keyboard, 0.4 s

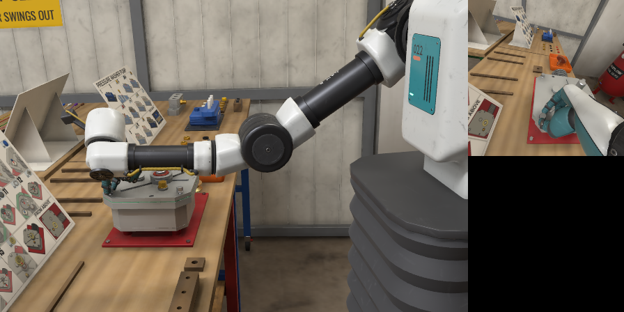R -301 423 1048, -36 92 16, 40 0 92, 2, tips 14 34 124, 16 59 126, 6 45 63, -10 43 56, -22 42 51. Base. Camera 1442, -1 32 95, 100 4 0

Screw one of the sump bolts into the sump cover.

> w1 q19 z9 thumb 0 -7 0 index -1 7 -1 middle 0 -1 7 ring 0 -3 4 little 0 -1 3
